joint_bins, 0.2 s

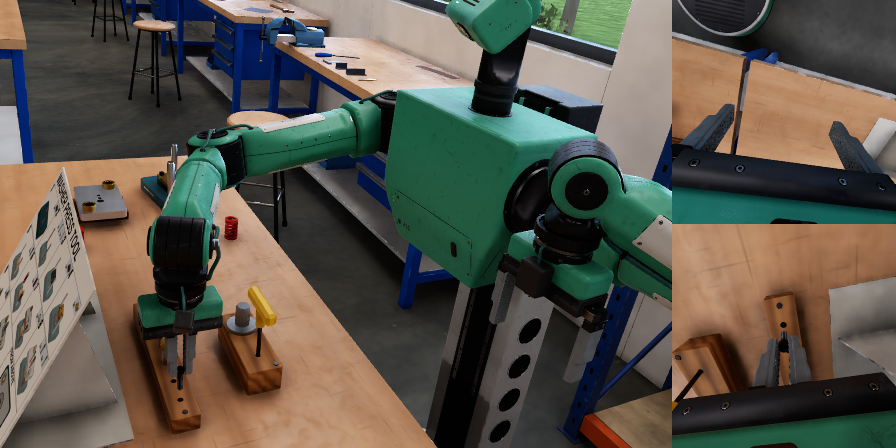R joints 82 4 -83 69 -100 94 -20, 646 69 971, 0 -1 -100, 100 -10 0, 11. L joints 121 90 -89 132 -67 114 -133, 333 419 1172, 0 0 -100, 0 100 0, 110. Torso joints 655. Base. Camera 893 802 1592, -50 -75 -43, -85 51 11

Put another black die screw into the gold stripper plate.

131 138 131 142 131 131 126 0 128 128 128 128 128 128 128 255 128 128 128 128
